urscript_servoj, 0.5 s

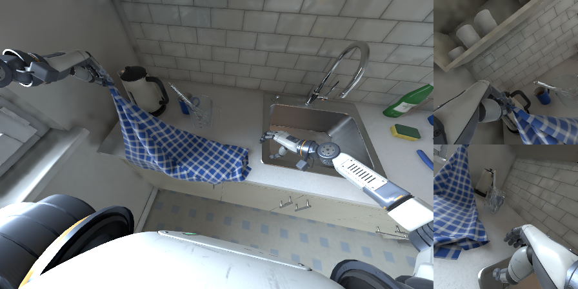R joints 38 55 -64 87 118 -26 -53, 464 -142 973, 8 37 -93, 68 66 33, 62, tips 15 8 124, 21 86 125, 4 85 125, -13 86 122, -28 89 109. L joints 139 109 -117 110 84 -54 3, 429 421 1243, 38 -9 -92, -93 0 -38, 0, tips 15 -47 124, 28 -50 126, 3 -49 126, -13 -47 122, -28 -49 109. Torso joints 741. Head 11 58. Camera 108 13 1518, 52 10 -85, 19 -98 0
servoj([0.6568, 0.9661, -1.1150, 1.5198, 2.0517, -0.4603, -0.9291]) # right
rq_move(89) # right
set_thumb([0.015, 0.008, 0.124]) # right
set_index([0.021, 0.086, 0.125]) # right
set_middle([0.004, 0.085, 0.125]) # right
set_ring([-0.013, 0.086, 0.122]) # right
set_little([-0.028, 0.089, 0.109]) # right
servoj([2.4260, 1.9073, -2.0463, 1.9196, 1.4727, -0.9421, 0.0553]) # left
rq_move(255) # left
set_thumb([0.015, -0.047, 0.124]) # left
set_index([0.028, -0.050, 0.126]) # left
set_middle([0.003, -0.049, 0.126]) # left
set_ring([-0.013, -0.047, 0.122]) # left
set_little([-0.028, -0.049, 0.109]) # left
set_torso([0.741])
set_head([0.1961, 1.0120])

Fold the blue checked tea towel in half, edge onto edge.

servoj([0.1979, 1.1310, -0.7799, 1.8440, 2.3318, -0.3781, -1.5623]) # right
rq_move(68) # right
set_thumb([0.015, 0.004, 0.124]) # right
set_index([0.021, 0.090, 0.125]) # right
set_middle([0.004, 0.090, 0.125]) # right
set_ring([-0.012, 0.089, 0.121]) # right
set_little([-0.028, 0.091, 0.109]) # right
set_thumb([0.018, -0.070, 0.114]) # left
set_index([0.019, -0.036, 0.119]) # left
set_middle([0.005, -0.040, 0.121]) # left
set_ring([-0.013, -0.048, 0.122]) # left
set_head([0.1977, 1.0100])
